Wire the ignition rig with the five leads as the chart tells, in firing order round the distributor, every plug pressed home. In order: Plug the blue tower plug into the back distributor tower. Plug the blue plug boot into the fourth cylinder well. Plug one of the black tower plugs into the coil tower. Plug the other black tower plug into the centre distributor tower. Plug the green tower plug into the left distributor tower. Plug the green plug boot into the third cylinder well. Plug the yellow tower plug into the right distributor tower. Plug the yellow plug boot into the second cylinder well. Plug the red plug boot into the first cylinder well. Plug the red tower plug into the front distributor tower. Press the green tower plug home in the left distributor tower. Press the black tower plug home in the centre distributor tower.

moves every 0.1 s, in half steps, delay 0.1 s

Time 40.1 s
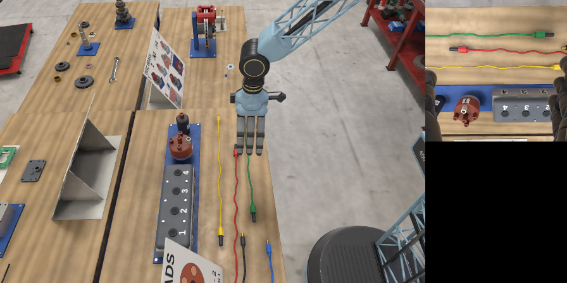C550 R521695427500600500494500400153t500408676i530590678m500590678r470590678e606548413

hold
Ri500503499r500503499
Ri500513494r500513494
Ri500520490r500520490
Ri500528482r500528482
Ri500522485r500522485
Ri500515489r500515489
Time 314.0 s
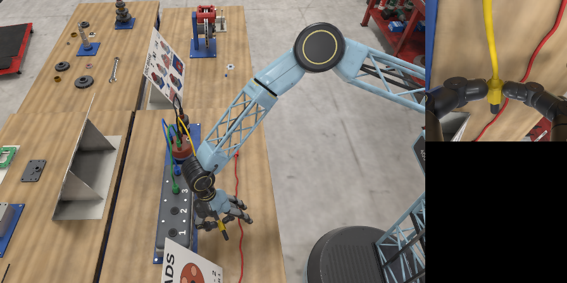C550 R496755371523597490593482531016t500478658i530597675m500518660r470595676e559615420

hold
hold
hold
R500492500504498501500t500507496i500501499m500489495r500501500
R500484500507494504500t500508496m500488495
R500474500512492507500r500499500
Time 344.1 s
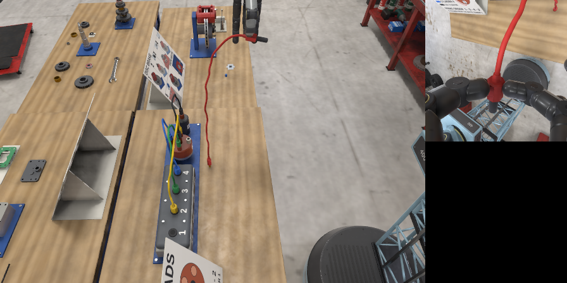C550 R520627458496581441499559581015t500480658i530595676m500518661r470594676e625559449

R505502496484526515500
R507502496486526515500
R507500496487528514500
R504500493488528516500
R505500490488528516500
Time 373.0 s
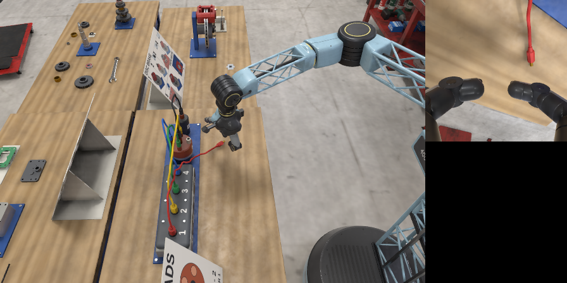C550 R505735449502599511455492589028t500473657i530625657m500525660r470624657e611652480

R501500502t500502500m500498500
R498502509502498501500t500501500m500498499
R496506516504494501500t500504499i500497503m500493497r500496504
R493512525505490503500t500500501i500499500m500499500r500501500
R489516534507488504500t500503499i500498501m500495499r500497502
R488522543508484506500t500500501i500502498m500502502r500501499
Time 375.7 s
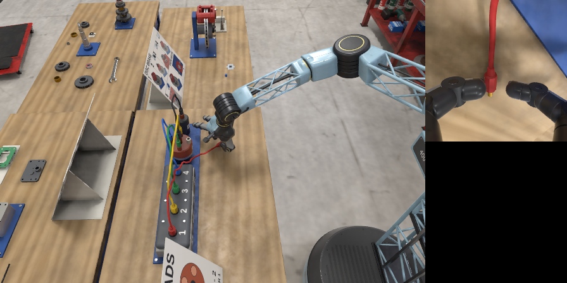C550 R495763470487596523435474571024t500476658i530625657m500522660r470623659e612664479

R501516502
R500512500
hold
hold
hold
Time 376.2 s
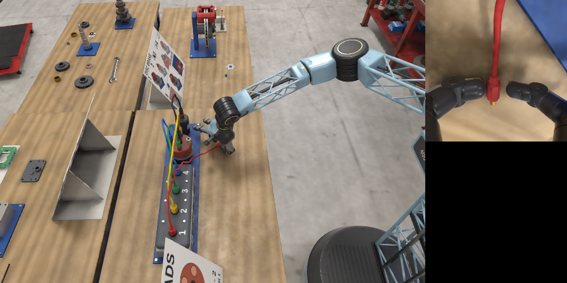C550 R495767470487596523435474571024t500476658i530625657m500522660r470623659e612666479

R500500500t500504500m500497500r500502498
Rt500505500m500495500
Rt500505500
Rt500504500m500495500
Rt500503500m500495500
Rt500500499m500495500
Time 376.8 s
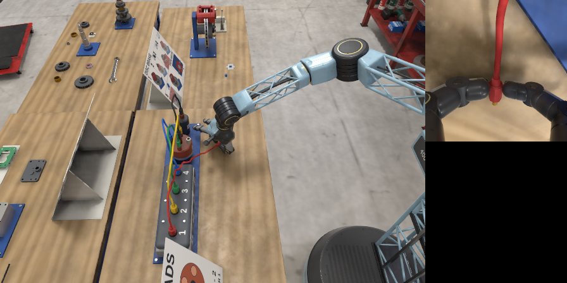C550 R495767470487596523435474571014t500481658i530625657m500517660r470622659e612666479

Ri500499501m500498499r500502498
Rt500502498i500494505m500496497r500499501
Rt500504497i500493506m500494495r500495504
Ri500493506m500495497r500492507
Rt500505498i500492506m500494497r500491507
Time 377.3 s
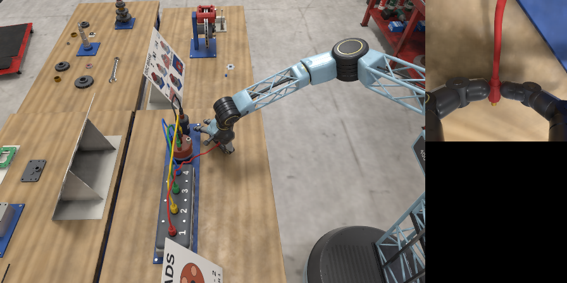C550 R495767470487596523435474571011t500481657i530620661m500514659r470619662e612666479

Ri500492506m500494498r500492506
Ri500492506r500492505
Ri500492505m500493497r500495503
R500496500i500492505r500495503
R500492500i500492505r500494503
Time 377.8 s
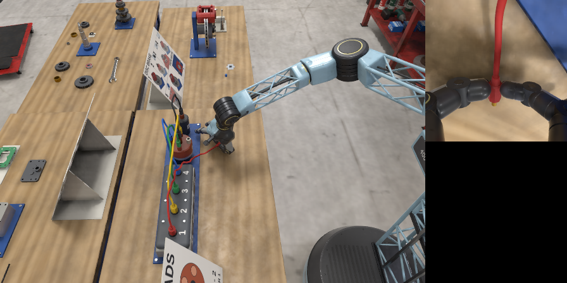C550 R495767470487596523435474571010t500482657i530608670m500515660r470607670e612666479

R500486500t500505498i500492504r500494503
R499482498
R499476498i500496502r500495503
R500472500i500495502r500495502
R500468500e503488503
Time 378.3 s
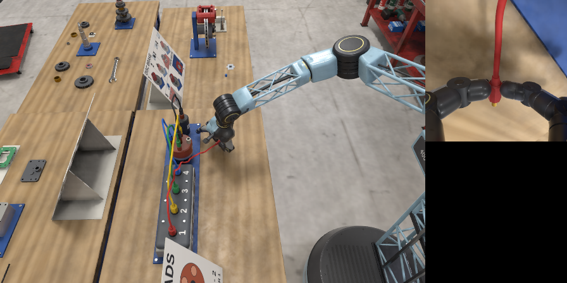C550 R495763470487596523435474571010t500482657i530599675m500515660r470600674e612664479

R500466500
R500468500r500498501
R500472500
R500482500
R500492500
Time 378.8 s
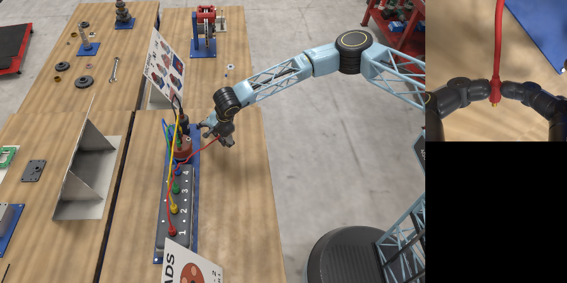C550 R495755470487596523435474571010t500482657i530595676m500515660r470595676e613660480

hold
hold
Rt500507497i500502499m500488494r500502499
Rt500510495m500484491e492472500
Ri500501500m500483491r500501499e485448498
Re484440496
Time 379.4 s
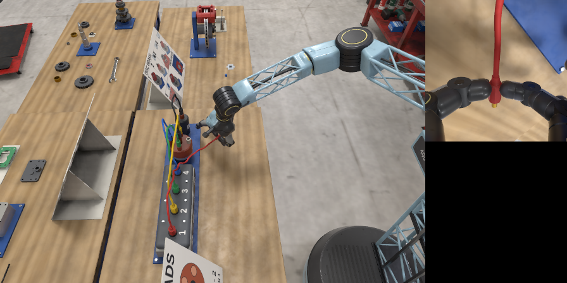C550 R495755470487596524435474571009t500482658i530596675m500514660r470596676e612657480

Rt500510494i500499501m500483490r500499500e482444495
hold
Rt500510495i500498500m500484491r500499501
Rt500509496i500498500m500486492r500499501
Rt500505497i500498500m500491495r500498501
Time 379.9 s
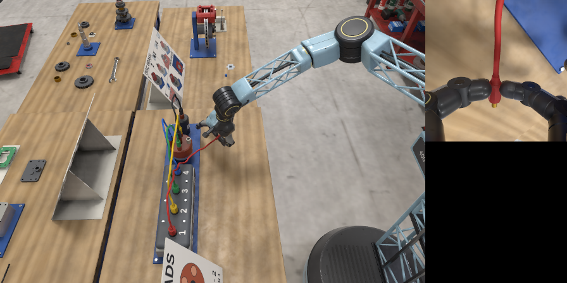C550 R495755470487596523435474571009t500482658i530594676m500514660r470595676e609647479

Rt500505498m500492496
Ri500501500r500499500
Rr500501500
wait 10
R500490500494500502500
R499480498491500505500
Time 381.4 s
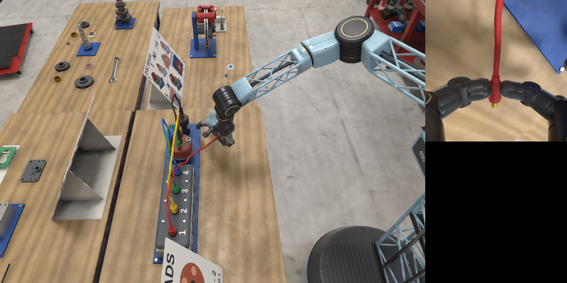C550 R495755470487596523435474571009t500482658i530595676m500514660r470594677e609647479

R497470497486498510500t500505497m500491495
R494464493483498513500
R494456493479498514500t500506497m500490494
R494452493477500519500t500507496m500488493
R492452494475500522500t500508495m500487492
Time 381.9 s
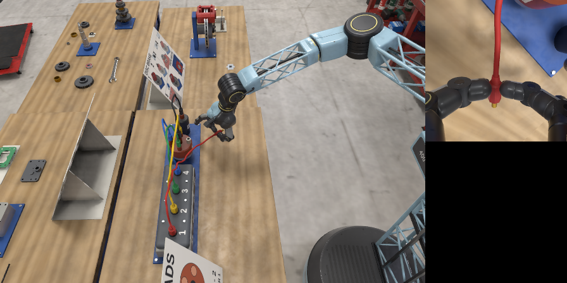C550 R494746469477597509436478574009t500482658i530595676m500514660r470594677e617647483

R491454492478502523500t500509495m500485491
R491456492480506525500t500510494m500483490
R491458492481508527500
R490458495483510528500
R488462495485512525500
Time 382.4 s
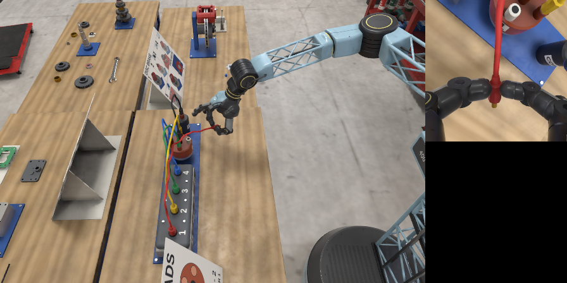C550 R491734467457590494444479580009t500482658i530595676m500514660r470594677e631650489

R488464493485514525500t500509495m500485491
R489468493487516527500t500510495m500483490
R490470495490518528500t500510494
R489476491489516526500
R486482489491516526500
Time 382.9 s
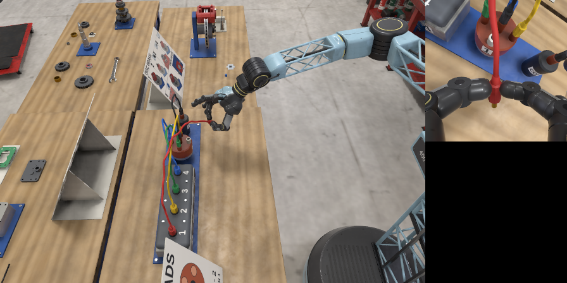C550 R487725465437577492461477589009t500482658i530595676m500514660r470594677e643655492

R485486492491516526500
R483490492491516528500e506442505
R479494492492514529500e490400507
R476496490492514529500e494462502
R475506487488514529500e515584495
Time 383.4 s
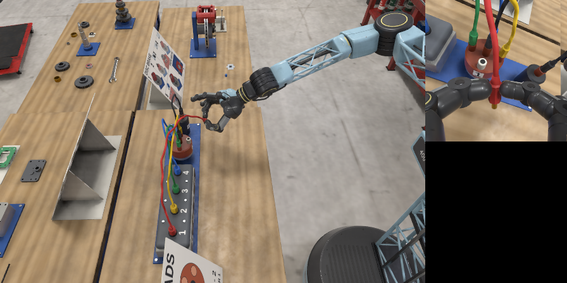C550 R482722463420560496479477595009t500483658i530595676m500514660r470594677e646651493

R471502492486514529500e510598493
R470510490485514527500e502582491
R466506485485512525500e494576487
R467508487485514525500e498600480
R468510491485516527500e510674455
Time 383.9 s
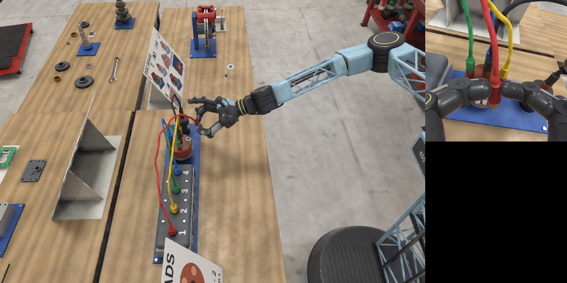C550 R474722460409540500494488599008t500483658i530594676m500514660r470594677e647668491

R467512487487516527500e504666451
R500500500500500500500e500500500
hold
hold
R507500502
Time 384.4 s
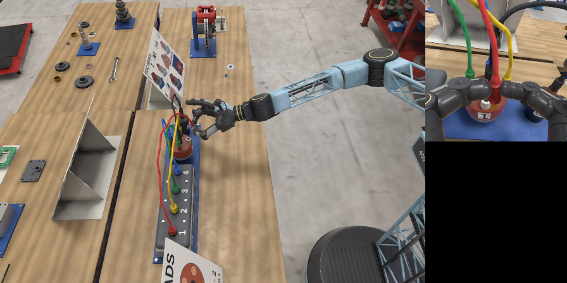C550 R472722459406534502499491600008t500483658i530594676m500514660r470594677e646682488

hold
hold
hold
Re497486503
Re490464507
